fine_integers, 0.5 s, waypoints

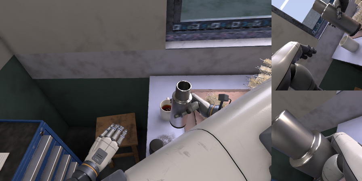R 349 -245 228, 62 74 -26, 75 -66 -9, 54, tips -3 6 123, 23 73 124, 5 76 126, -11 84 122, -26 96 106. L 384 39 221, 45 -46 -76, -7 83 -55, 96, tips 15 12 123, 21 -106 124, 4 -106 125, -13 -107 122, -28 -104 102. Camera 80 116 830, 56 -37 -74, -64 -76 -10
34870,-24454,22813,-19620,-8131,-14426,5373,-323,556,12285,2251,7290,12422,479,7569,12583,-1149,8413,12215,-2578,9632,10631,38448,3880,22100,-2758,25887,-7495,9600,1499,1189,12273,2109,-10593,12411,362,-10607,12550,-1265,-10682,12196,-2842,-10418,10236

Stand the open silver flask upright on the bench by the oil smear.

36094,-20529,19078,-20527,-6877,-15151,3844,303,4471,12075,2093,5203,11954,473,6329,12143,-1180,7853,12183,-2543,9087,10835,38380,3873,22082,-2759,25880,-7503,9600,1504,1201,12269,2149,-10629,12365,441,-10660,12467,-1260,-10680,12199,-2833,-10434,10244
